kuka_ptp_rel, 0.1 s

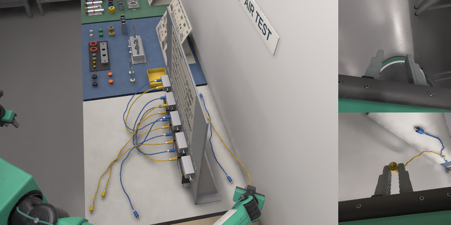R joints 107 84 -126 68 -44 33 -50, 614 -754 144, 73 11 -67, -14 99 0, 14. L joints 99 82 -105 143 71 -83 83, 394 346 163, 25 9 -96, 34 -94 0, 40. Torso joints 667. Base. Camera -95 -759 1355, 58 31 -76, 47 -88 0

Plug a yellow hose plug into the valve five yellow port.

R: PTP_REL {A1 2.18, A2 1.63, A3 1.91, A4 1.04, A5 -4.44, A6 3.09, A7 2.93}
R: GRIP(0.0)
